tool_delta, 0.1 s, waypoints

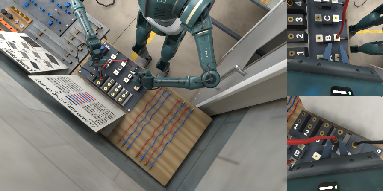R -272 1119 354, 2 79 -62, -100 0 -4, 22. L -46 1105 347, -33 84 44, 79 0 61, 22. Base. Camera 1208, 0 98 19, 100 0 0

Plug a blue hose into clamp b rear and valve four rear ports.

R500500475500500500500 L497490438512483477500 B500500500
